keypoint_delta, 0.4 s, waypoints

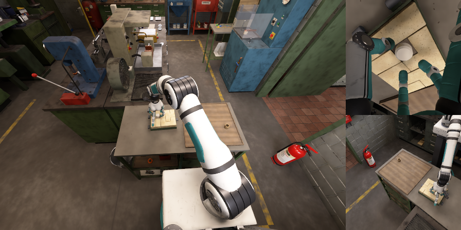R -122 807 628, 0 100 0, 99 0 12, 56, tips 0 -36 146, 110 -36 132, 22 29 146, -21 29 146, -113 -36 129. Base. Camera 893, 0 80 61, 100 0 0

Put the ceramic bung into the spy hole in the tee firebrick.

R504454498489500499509500502t500495500i504498496m502504500r497504500l500500500 B500500500
